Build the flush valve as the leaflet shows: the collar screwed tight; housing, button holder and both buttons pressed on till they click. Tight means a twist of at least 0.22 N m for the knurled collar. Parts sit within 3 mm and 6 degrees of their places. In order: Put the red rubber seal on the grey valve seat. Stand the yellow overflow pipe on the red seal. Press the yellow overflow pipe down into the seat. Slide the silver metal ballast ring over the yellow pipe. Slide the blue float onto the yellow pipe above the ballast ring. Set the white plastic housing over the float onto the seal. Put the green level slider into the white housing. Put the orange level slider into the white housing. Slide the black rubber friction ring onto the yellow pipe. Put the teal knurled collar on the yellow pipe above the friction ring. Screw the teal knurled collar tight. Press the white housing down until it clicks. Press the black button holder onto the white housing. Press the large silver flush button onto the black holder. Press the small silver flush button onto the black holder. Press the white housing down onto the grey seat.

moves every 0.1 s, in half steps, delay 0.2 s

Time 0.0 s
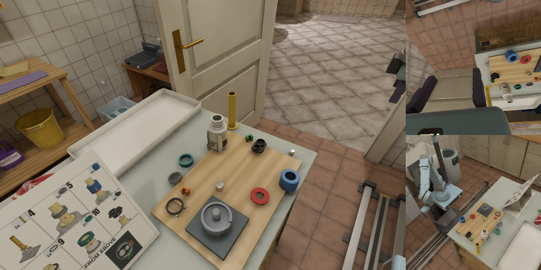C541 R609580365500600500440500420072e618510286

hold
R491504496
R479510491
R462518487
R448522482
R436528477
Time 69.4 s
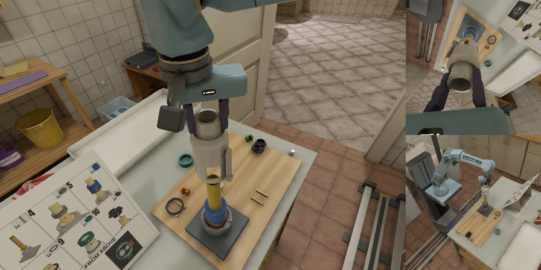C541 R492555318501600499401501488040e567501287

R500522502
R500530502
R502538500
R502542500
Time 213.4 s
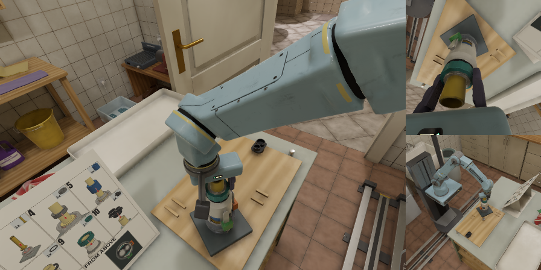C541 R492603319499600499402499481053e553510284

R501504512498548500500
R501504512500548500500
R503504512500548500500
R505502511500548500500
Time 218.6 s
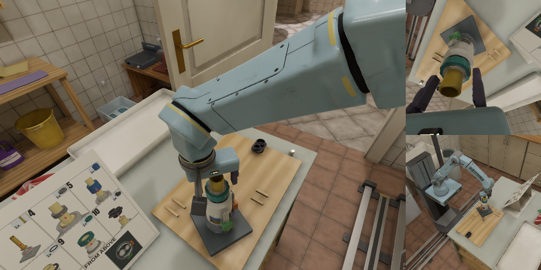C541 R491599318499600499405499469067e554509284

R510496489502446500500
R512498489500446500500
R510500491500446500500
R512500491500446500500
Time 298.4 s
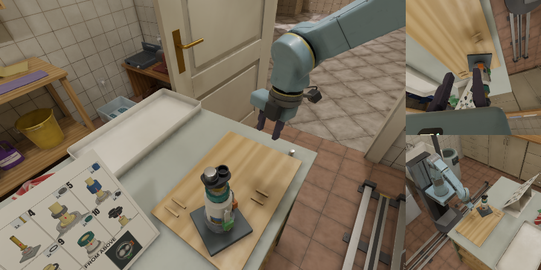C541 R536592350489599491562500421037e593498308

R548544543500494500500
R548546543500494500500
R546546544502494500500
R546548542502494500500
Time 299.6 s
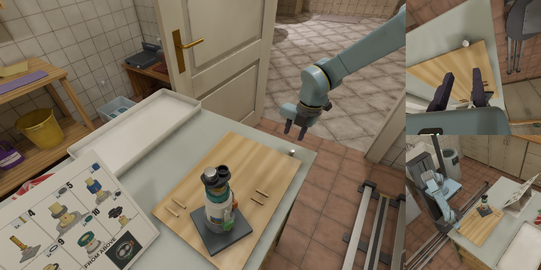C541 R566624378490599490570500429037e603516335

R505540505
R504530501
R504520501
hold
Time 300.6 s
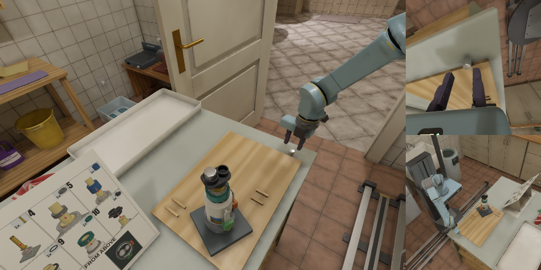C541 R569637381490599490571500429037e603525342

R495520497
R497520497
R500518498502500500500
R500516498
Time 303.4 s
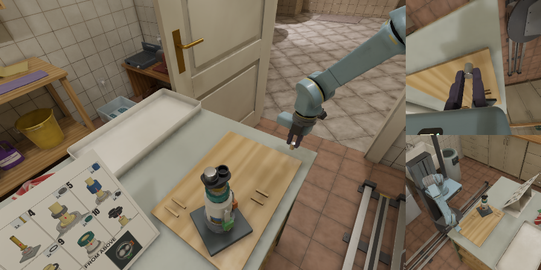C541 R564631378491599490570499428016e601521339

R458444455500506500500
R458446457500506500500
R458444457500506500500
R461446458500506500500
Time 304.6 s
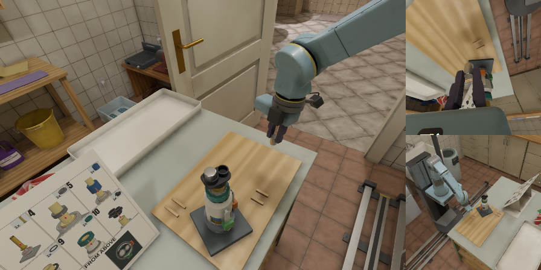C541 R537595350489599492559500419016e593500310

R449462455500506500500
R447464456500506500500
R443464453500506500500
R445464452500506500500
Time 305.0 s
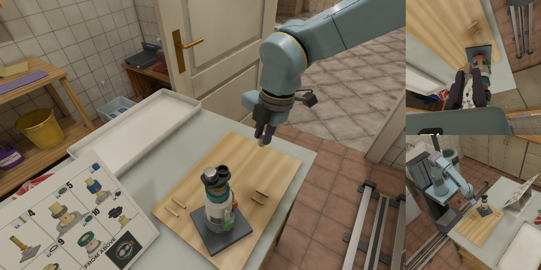C541 R528587342489599493556500417016e590497303

R446464450498506500500
R450466451498506500500
R451474455500506500500
R452486457500506500500
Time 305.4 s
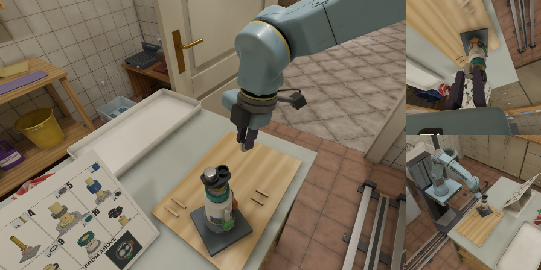C541 R514578330488599493551500414016e586496297

R458504465
R469516475500502500500
R484522486
R497520495
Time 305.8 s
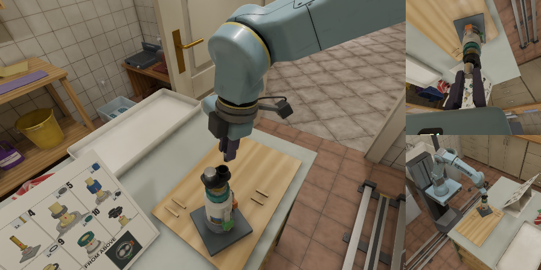C541 R506576322488599493548500412016e581497295

R502514500
hold
hold
hold
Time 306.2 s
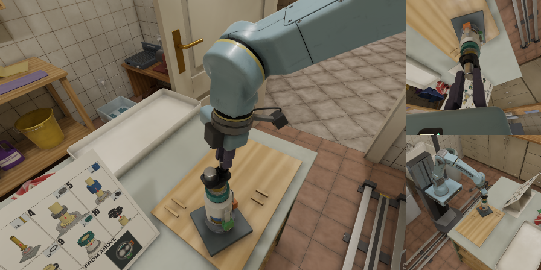C541 R504580320488599493548500412016e579498295

hold
R498502500500502502500
R499504502
R500504502500502500500
R500504500
R500504500
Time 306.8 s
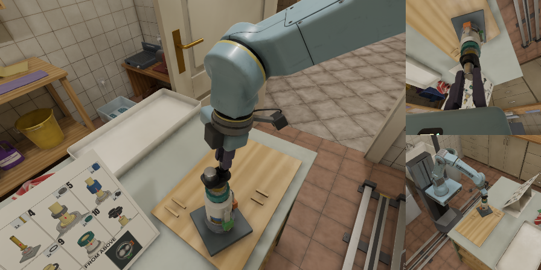C541 R504581321487599494547500412016e579498295

R500504500
hold
hold
hold
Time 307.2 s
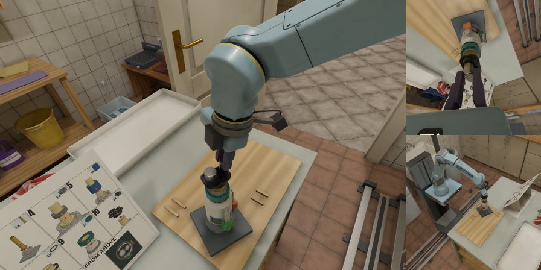C541 R504582321488599494547500412016e579498295

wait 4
R500502500
hold
R500504498
hold
R500502498
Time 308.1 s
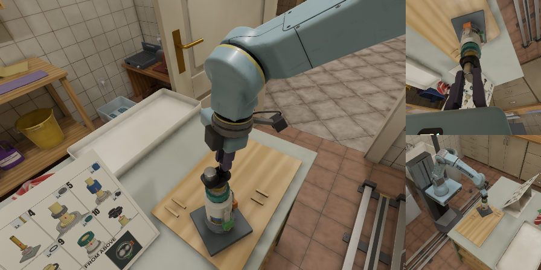C541 R504582321488599494547500412016e579498296

R500502500
R500504500
R500504500
R500504498
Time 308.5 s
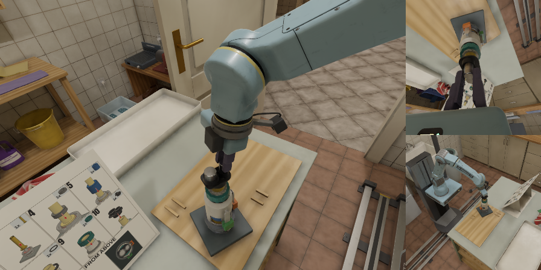C541 R504583320487599494547500412016e579498296

hold
R500502500
hold
hold
hold
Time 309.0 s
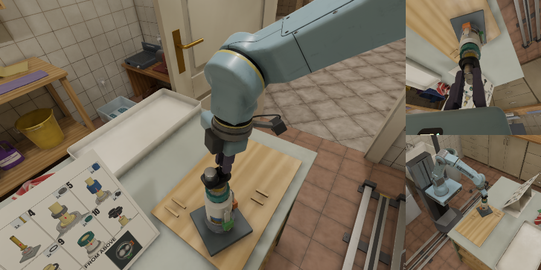C541 R503583320488599494547500412016e578498296

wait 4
R500502502
hold
R500504500
R502504500
R502504500
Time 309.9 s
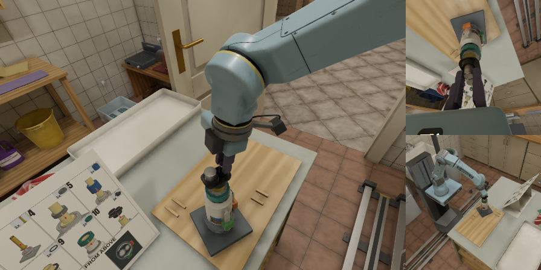C541 R504584321488599494547500412016e578498296

R502504500
R500504500
R498504500
R499506502
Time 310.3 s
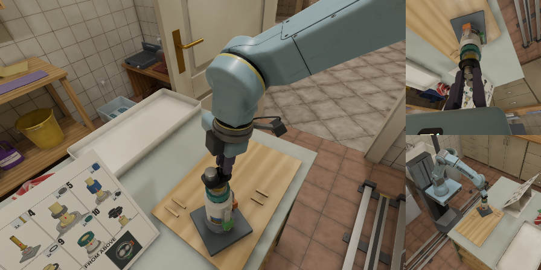C541 R504585320487599494547500412016e578498296

hold
R500506502
R500508500
hold
R500510500
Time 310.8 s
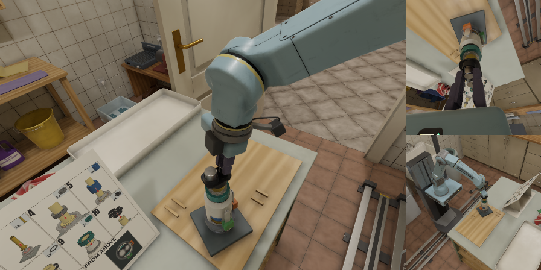C541 R503585321487599494547501412016e578499296

R500512500
R500500500
hold
hold
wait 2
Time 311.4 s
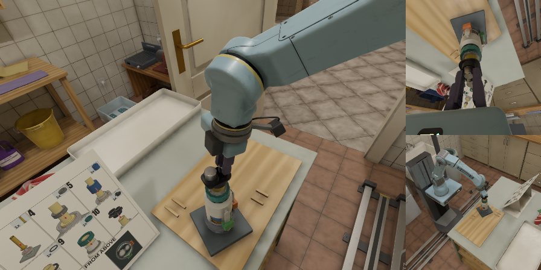C541 R503585321487599494547500412016e578499296

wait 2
R500498500
R500496500
hold
R500496502
hold
R500498500
hold
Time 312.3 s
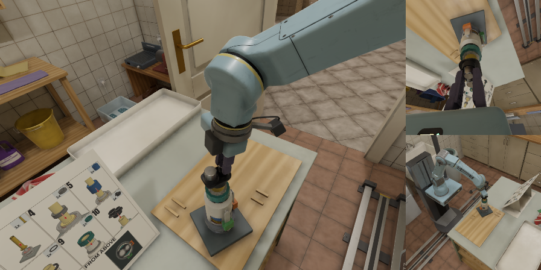C541 R503585321488599494547500412016e578499296

hold
hold
R500500500
R500502500
R502504500
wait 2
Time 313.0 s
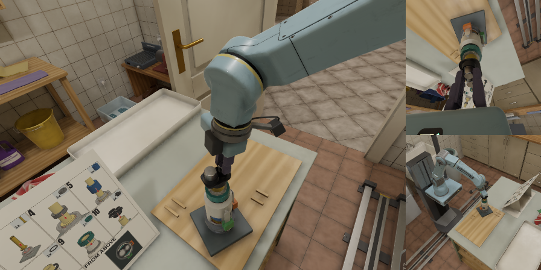C541 R503585321488599494547500412016e578499296

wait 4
R500502500500500500540
R500502500500500500540
R502502500500500500540
R500500500500500500534
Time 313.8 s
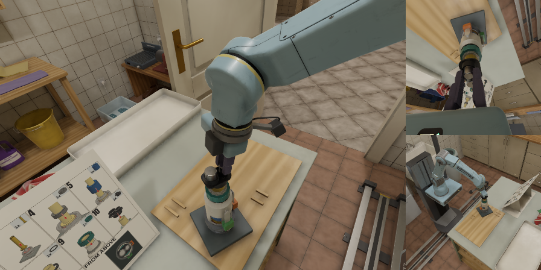C541 R503585321487599494547500412016e578499296

R500500500
hold
hold
hold
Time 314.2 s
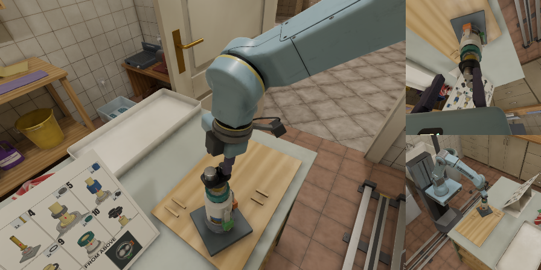C541 R504585321487599494547500412058e578499296

hold
R500500498
R501498496
R502496493
R505490495
R506484499
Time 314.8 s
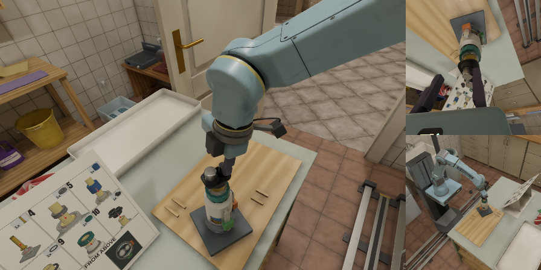C541 R504585320487599494547500412058e578499296

R509480504499498502500
R512480507495492505500
R518486512490486511500
R523496517486482518500
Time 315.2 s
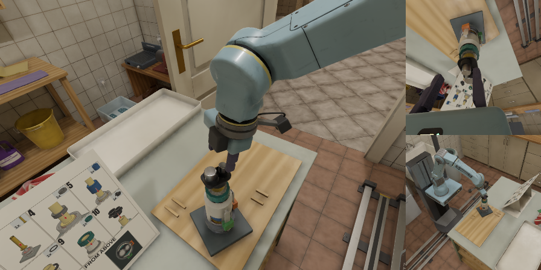C541 R505582320486599493548500412058e580497295

R528504520485480520500
R528508522483478521500
R524506521483476521500
R524506521483476521500
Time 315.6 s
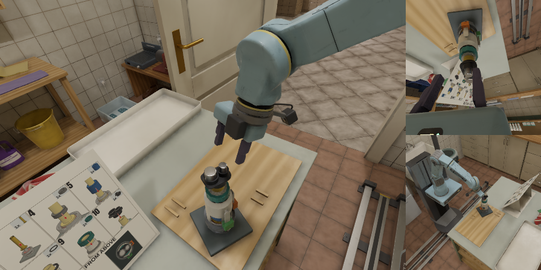C541 R511581324476595480560499420058e587496299

R517508518482480519500
R504514516480480518500
R495516514475480517500
R493516512473480517500
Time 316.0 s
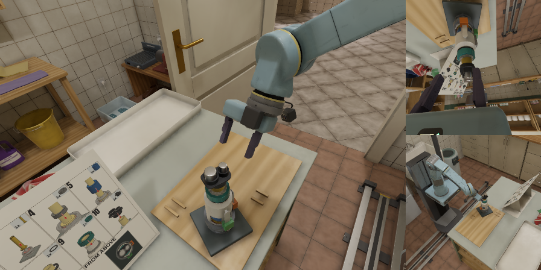C541 R515583328467587463573499431058e594499309

R494516510475482517500
R494518508475482515500
R492518508477480514500
R492516510477480514500
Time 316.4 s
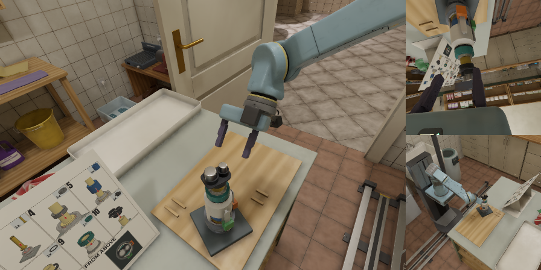C541 R514586330464575445582497442058e595508324

R494516510475482515500
R497516511475480515500
R496514507475480515500
R492516500475480515500
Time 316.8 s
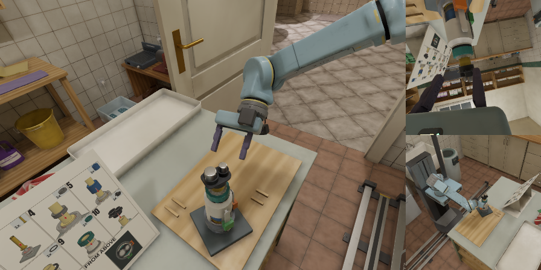C541 R512590332467557425591497458058e594521338

R489518490474480513500
R487518481475480508500
R488516476479482505500
R488514478482484502500
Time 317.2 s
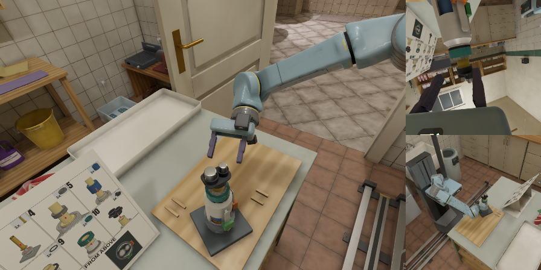C541 R511593332473541413596500470058e592536348

R489512482484488502500
R491510488488492503500
R496504493492494502500
hold
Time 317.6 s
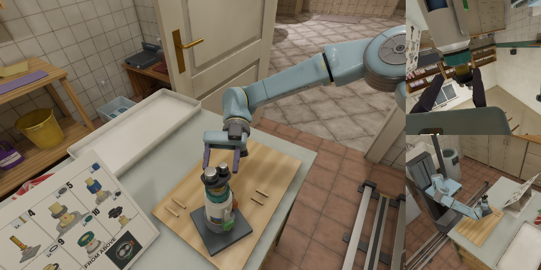C541 R508596327484526405599499483058e586547351

hold
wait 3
R499502496500500500495
R498502492
R497502486502500501500
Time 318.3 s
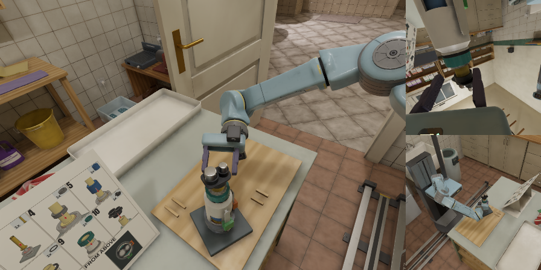C541 R507597327485524404599499485058e585550352

R497500480
R496500476
R494500477
R493500481
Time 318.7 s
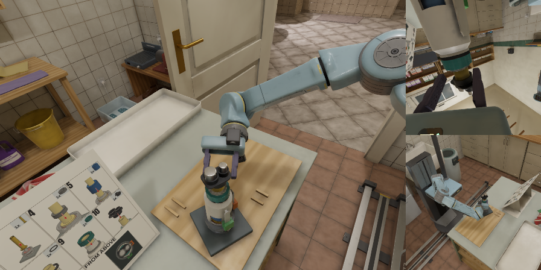C541 R507597324485525404599500485053e585549351

R494500485
R495502489
R496502491
hold
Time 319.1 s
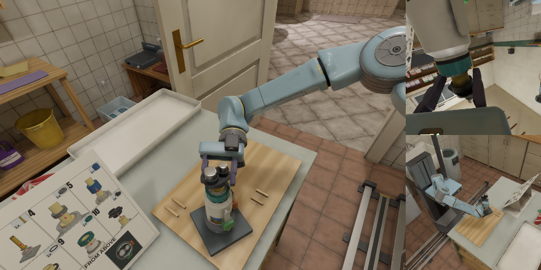C541 R506597320485525404599500485053e584547350

hold
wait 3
R498502499500500500460
R495506497500500500460
R496506499500500500460
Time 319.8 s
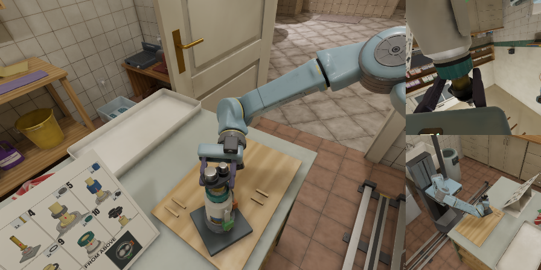C541 R505597318485525404599500485053e583547350

R498504500500500500460
R500502500500500500490
R502502500500500500490
R502502500500500500490
